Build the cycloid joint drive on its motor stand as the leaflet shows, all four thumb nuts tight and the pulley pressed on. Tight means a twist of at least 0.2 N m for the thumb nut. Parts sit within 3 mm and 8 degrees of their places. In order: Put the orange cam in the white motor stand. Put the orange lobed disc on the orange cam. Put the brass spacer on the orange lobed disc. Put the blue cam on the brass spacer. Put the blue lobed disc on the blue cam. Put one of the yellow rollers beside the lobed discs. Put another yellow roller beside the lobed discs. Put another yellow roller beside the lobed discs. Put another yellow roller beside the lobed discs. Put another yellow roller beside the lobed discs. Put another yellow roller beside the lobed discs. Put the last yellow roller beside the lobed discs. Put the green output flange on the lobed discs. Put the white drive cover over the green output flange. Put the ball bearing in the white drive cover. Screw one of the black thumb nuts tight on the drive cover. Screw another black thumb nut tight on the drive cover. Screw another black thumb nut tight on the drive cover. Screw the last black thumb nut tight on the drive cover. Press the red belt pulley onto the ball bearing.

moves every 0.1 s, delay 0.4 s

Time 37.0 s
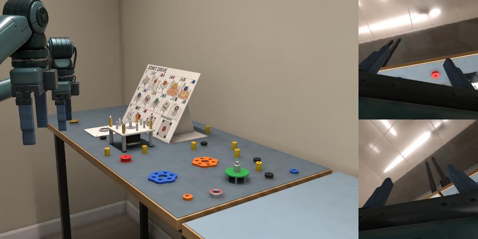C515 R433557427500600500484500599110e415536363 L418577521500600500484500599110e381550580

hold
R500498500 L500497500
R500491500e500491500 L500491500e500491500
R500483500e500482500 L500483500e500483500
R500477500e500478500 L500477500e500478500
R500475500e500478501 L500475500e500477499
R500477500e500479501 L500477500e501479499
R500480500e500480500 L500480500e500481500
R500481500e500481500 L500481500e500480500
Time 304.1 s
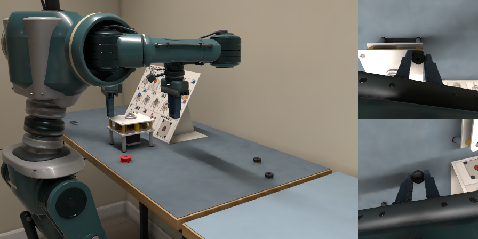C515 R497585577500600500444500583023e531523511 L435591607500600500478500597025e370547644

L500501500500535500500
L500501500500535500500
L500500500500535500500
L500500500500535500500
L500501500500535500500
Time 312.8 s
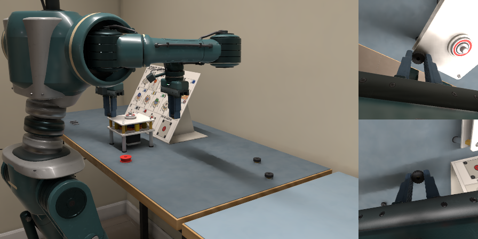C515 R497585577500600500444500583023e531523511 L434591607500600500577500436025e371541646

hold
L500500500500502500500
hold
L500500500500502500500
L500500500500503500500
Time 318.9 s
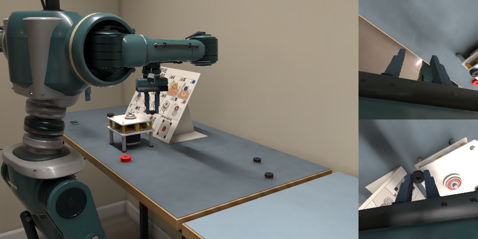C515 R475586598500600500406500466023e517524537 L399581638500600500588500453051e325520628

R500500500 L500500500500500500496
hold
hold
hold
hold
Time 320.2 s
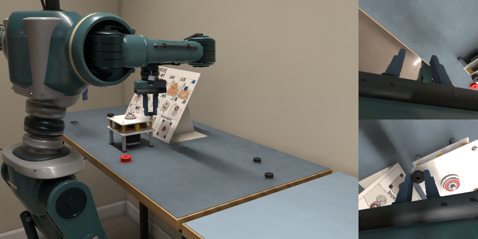C515 R474589600500600501407500463023e517526538 L397581640500600500590500456050e323519626

R499503500
R500503500
R500502501
R500503501
R500500500
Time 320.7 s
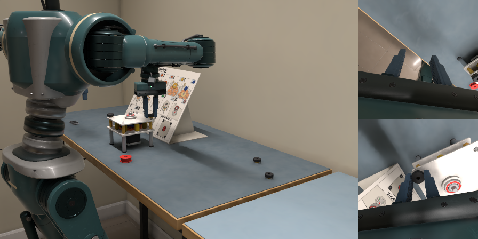C515 R474590600500600501407500463023e516526538 L396581640500600500590500456050e323519626

hold
hold
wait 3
R500501500
R500502500500501500500
R500503500500514500500
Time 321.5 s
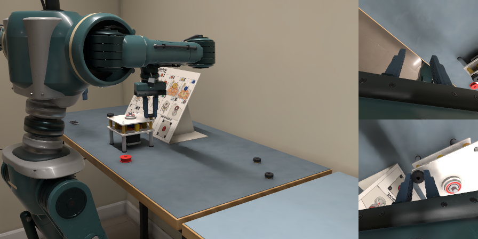C515 R474590600500600501407500463023e516526538 L396581640500600500590500456050e323519626

R500503500500533500500
R500502500500544500500
R500502500500547501500
R500502500500548501500
R500502500500548501500
R499502500500548501500
R499502501500548501500
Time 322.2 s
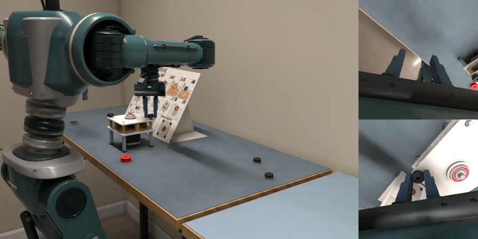C515 R474590599500600501402500521023e516527538 L397581640500600500590500456050e323519626

R499502501500547501500
R499502501500548501500
R499502501501548501500
R499502501501548501500
R499502501500548501500
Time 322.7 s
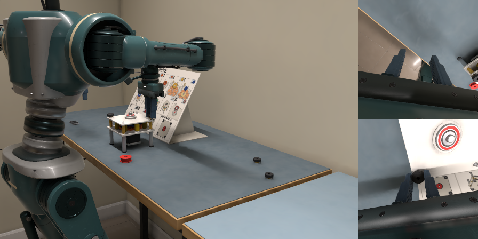C515 R474590599501600500455500589023e516528538 L397581640500600500590500456050e323519626

R499502501501547501500
R499502502501547501500
R499501502500548501500
R499502502501548501500
R499502502501547501500
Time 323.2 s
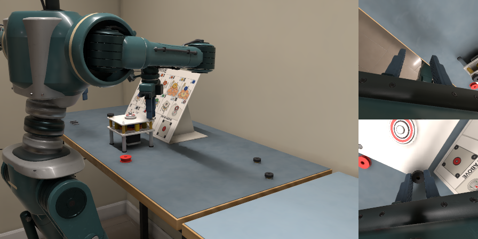C515 R474590599501600500542500591023e517530537 L396581640500600500590500456050e323519626

R499501502501548501500
R499502502501548501500
R500502502501547501500
R500501502501548501500
R500501502501548501500
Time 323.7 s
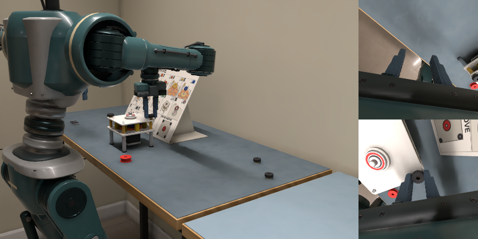C515 R473590599500600500597500523023e516532537 L396581640500600500590500456050e323519626

R500502502501548500500
R500502502501548500500
R500502502501547501500
R501502502501548501500
R501501502501548500500
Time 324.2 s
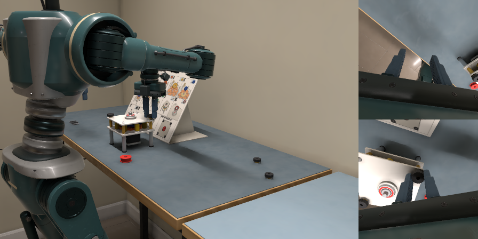C515 R473590599500600500579500439023e516535537 L396581640500600500590500456050e323519626

R501502502501548500500
R501502502501548500500
R501502501501548500500
R501502501501547500500
R501501501501533500500
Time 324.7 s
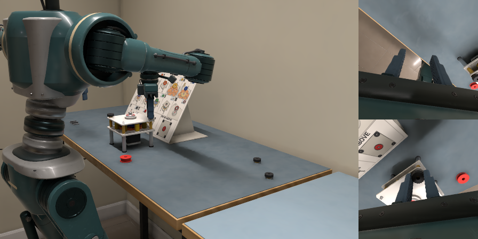C515 R473590599500600500502500400023e515538537 L396581640500600500590500456050e323519626

R501501501501515500500
hold
hold
R501501501500500500515
R501501501500500500512
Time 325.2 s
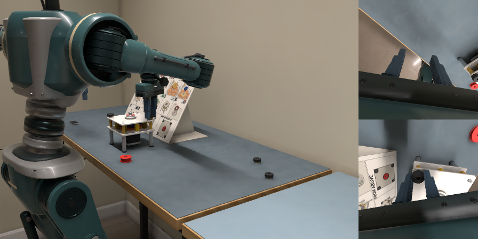C515 R473590599500600500440500420023e515540537 L396581640500600500590500456050e323519626

hold
hold
R499500500501499500500
R499500500501484500500
R500500500500464500500
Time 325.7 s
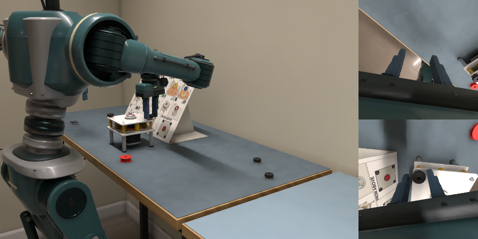C515 R474591600500600500440500420035e515541537 L397581640500600500590500456050e323519626

R500500500500452500500
R500500500500449500500
R501500500500448500500
R500500500500449500500
R500500500500449500500
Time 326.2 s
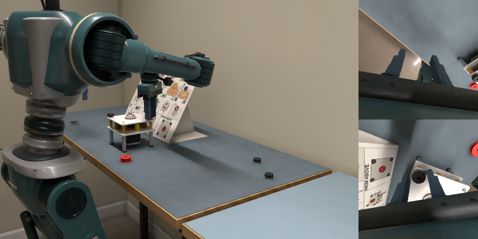C515 R473591600499600501481500402035e515539537 L397581640500600500590500456050e323519626

R500499500500449500500
R500500500500449500500
R500500500500448500500
R500500500500449500500
R500500500500449500500
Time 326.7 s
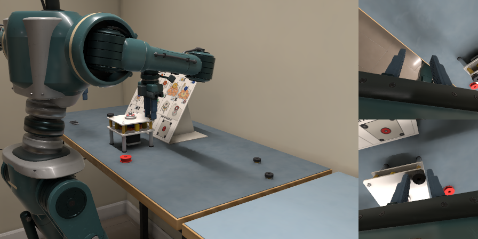C515 R473591600499600500571500430035e516535537 L396581640500600500590500456050e323519626

R500500500500449500500
R500500500500448500500
R500500500500448500500
R501500500500449500500
R501500500500449500500
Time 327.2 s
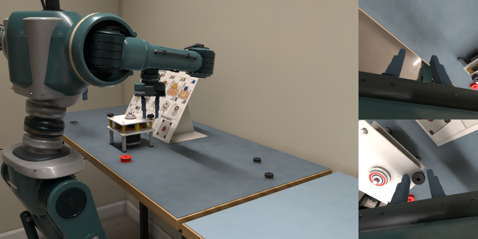C515 R473591599500600499598500520035e516533538 L396581640500600500590500456050e323519626

R500500500500448500500
R500500500500449500500
R500500500500449500500
R500500500500448500500
R500500500500448500500
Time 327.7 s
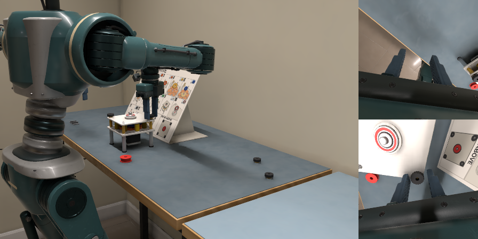C515 R474591599501600500538500593035e516530538 L397581640500600500590500456050e323519626

R500500500499449500500
R500500500499449500500
R499500500500449500500
R500500500500449500500
R500500500500448500500
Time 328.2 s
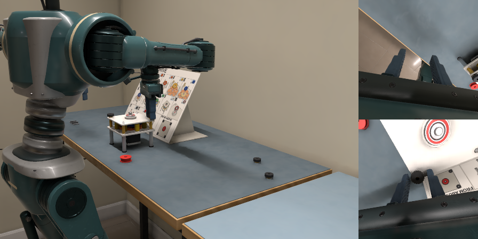C515 R474591599501600500444500583035e516528538 L397581640500600500590500456050e323519626

R500500500500449500500
R500500500500464500500
R500500500500485500500
hold
hold
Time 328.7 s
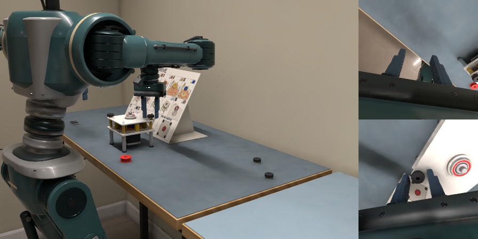C515 R474591600500600501400500501035e516527538 L397581640500600500590500456050e323519626

R500500500500501500497
hold
R500500500500500500500
R500500500500500500497
hold
R500500500500500500497
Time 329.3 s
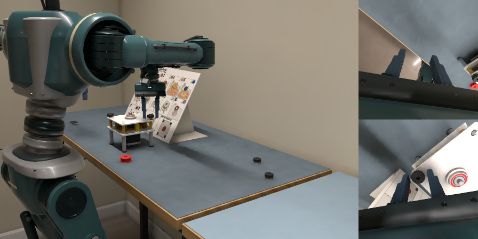C515 R474591600500600501401500488032e516527538 L397581640500600500590500456050e323519626

hold
R500500500500500500497
hold
R501500500500500500497
hold
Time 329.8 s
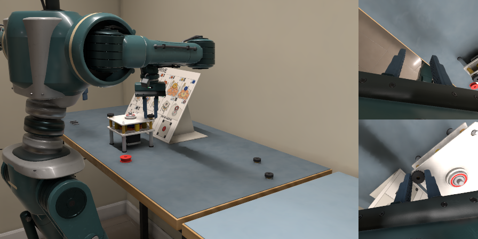C515 R474591600500600501401500488026e516527538 L397581640500600500590500456050e323519626

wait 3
R500500500500506500500
R500501500500524500500
R500501500500539500500
R500501500500545500500
R500501500500547500500
R500501500500547500500
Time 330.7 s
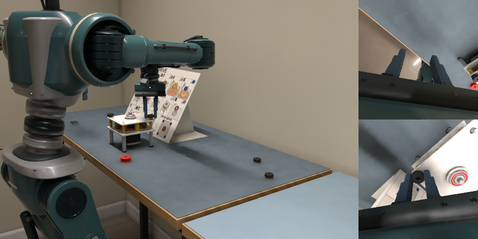C515 R474591600500600501400500504024e516527538 L396581640500600500590500456050e323519626

R500501500500547500500
R500501500500547500500
R499501501500547501500
R499501501501547500500
R499500501501547500500
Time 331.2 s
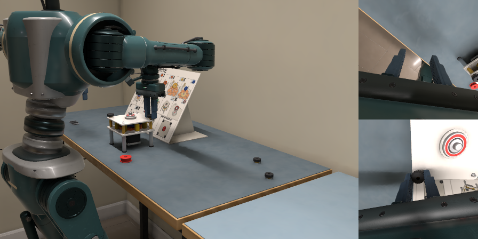C515 R474591599501600500439501579024e516528538 L396581640500600500590500456050e323519626

R499500501500547500500
R499501501500546500500
R499500502501546500500
R499500502501547500500
R499500502501547500500
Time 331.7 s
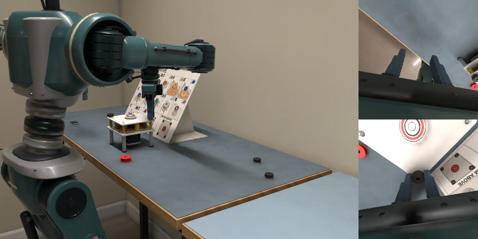C515 R474591599501600499524501597024e516530538 L397581640500600500590500456050e323519626

R499501502501547500500
R500500502501547500500
R500500503501547500500
R500500503501547500500
R500500503501547500500
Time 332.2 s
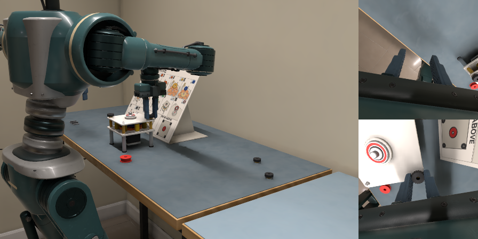C515 R473591598500600499590500543024e516532538 L397581640500600500590500456050e323519626

R500501503501547500500
R501500503501547499500
R501500503501547499500
R501500502501547500500
R501500502501546500500
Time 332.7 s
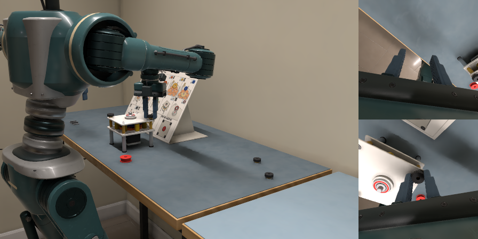C515 R473591599499600499590500456024e516535537 L396581640500600500590500456050e323519626

R501501502501547499500
R501501502501547499500
R501500502500547500500
R502500502500547500500
R502500501501541500500
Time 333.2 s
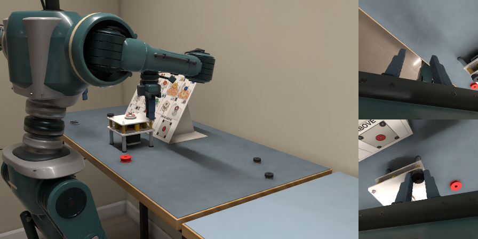C515 R473591599500600500523500403024e515537537 L396581640500600500590500456050e323519626

R501500501501523500500
hold
R501500501500501499500
hold
hold
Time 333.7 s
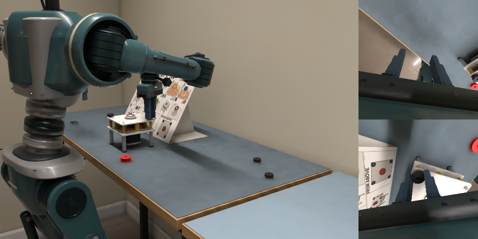C515 R473591600499600500452500412024e515540536 L396581640500600500590500456050e323519626

R501501501501499500511
R501501501501496500500
R500500500500478500500
R500499500500460500500
R500500500500451500500
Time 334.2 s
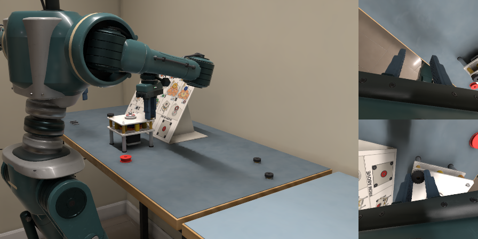C515 R473591600500600501451500413026e515540537 L396581640500600500590500456050e323519626

R500500500500450500500
R500500500500450500500
R500500500500450500500
R501500500500450500500
R501499500500449500500
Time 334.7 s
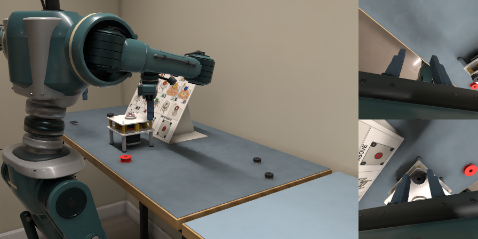C515 R473591600499600500518500402035e515538537 L397581640500600500590500456050e323519626

R500500500500449500500
R500500500500450500500
R500500500500450500500
R500500500500450500500
R499500500500450500500
